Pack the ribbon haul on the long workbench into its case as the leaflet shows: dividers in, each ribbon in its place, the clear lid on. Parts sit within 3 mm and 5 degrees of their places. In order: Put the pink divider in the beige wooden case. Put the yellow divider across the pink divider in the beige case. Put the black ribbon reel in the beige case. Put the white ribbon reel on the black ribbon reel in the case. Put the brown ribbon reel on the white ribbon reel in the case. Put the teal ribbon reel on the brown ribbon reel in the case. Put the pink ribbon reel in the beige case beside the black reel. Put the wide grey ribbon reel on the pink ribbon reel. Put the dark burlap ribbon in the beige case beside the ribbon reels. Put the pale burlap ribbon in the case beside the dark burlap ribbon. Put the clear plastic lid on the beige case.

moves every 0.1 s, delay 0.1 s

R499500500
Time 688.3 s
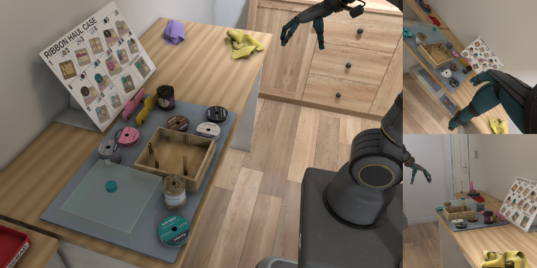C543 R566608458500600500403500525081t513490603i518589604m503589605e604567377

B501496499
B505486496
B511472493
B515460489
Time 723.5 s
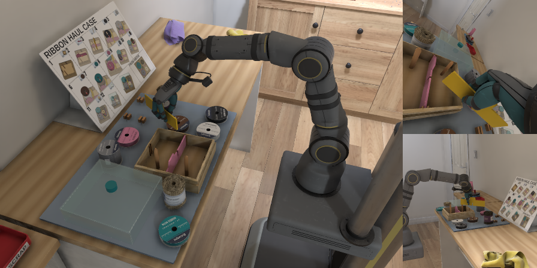C543 R473659441494600493419491442000t512533604i520542605m504544605e566605432

R522502468499474499500
R522504468499474499500
R522505468499474499500
R521507469499474499500
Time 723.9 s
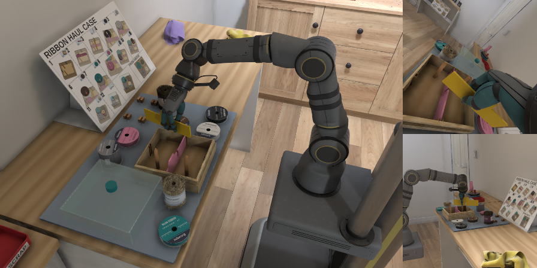C543 R479659432497600491436491424000t512533604i520542605m504544605e567604431

R520509471499476499500
R517512476499481499500
R513514481499486499500i495484492
R508511489
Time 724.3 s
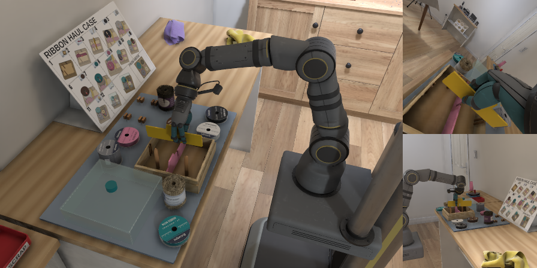C543 R485662422500599490458491410000t512533604i520542605m504544605e567604430

hold
hold
R501500500500499500500
R500500500
hold
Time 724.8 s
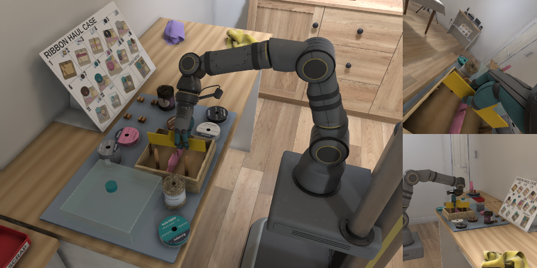C543 R487665419501599490464491407000t511533604i520543605m504544605e567604430

hold
R500501501
R501503501501500501500
R501504502501500502500
R501505502
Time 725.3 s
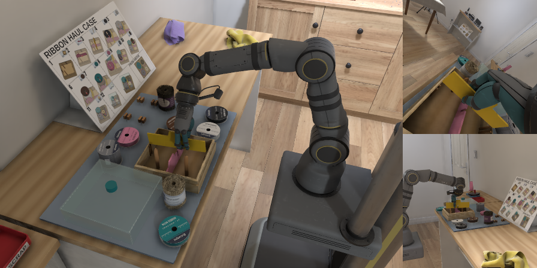C543 R487665419501599490465491407000t511533604i520543605m504544605e566604430

R501505502501500502500
R501506501
R500506501
R499506501
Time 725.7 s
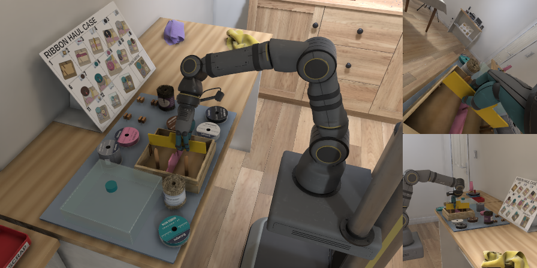C543 R487667420499600491465491407000t511533604i520543605m504544605e567604429

R498504501
R498502501
R499502501500500502500
R500503501501500503500
